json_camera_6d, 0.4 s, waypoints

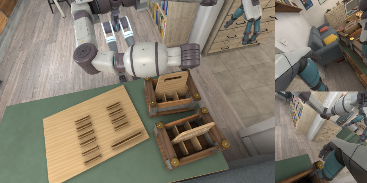R 282 -127 751, 13 47 87, 61 -73 31, 40, tips 21 28 153, 34 89 154, 9 88 154. L 511 -304 684, 8 50 86, -34 -80 49, 119, tips 21 14 152, 30 -130 154, 6 -130 154. Camera 1523, -7 -50 -86
{"right": {"position": [0.282, -0.127, 0.751], "rotation": [-0.783, -0.492, 0.381, 0.609, -0.732, 0.306], "gripper": 0.040, "thumb": [0.021, 0.028, 0.153], "index": [0.034, 0.089, 0.154], "middle": [0.009, 0.088, 0.154]}, "left": {"position": [0.511, -0.304, 0.684], "rotation": [-0.936, 0.335, -0.104, -0.341, -0.800, 0.494], "gripper": 0.119, "thumb": [0.021, 0.014, 0.152], "index": [0.030, -0.130, 0.154], "middle": [0.006, -0.130, 0.154]}}

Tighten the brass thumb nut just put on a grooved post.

{"right": {"position": [0.283, -0.127, 0.752], "rotation": [-0.987, 0.160, 0.007, -0.138, -0.874, 0.467], "gripper": 0.016, "thumb": [0.022, 0.039, 0.153], "index": [0.034, 0.074, 0.154], "middle": [0.009, 0.074, 0.154]}, "left": {"position": [0.512, -0.303, 0.684], "rotation": [-0.937, 0.334, -0.105, -0.341, -0.800, 0.495], "gripper": 0.119, "thumb": [0.021, 0.014, 0.152], "index": [0.030, -0.130, 0.154], "middle": [0.006, -0.130, 0.154]}}
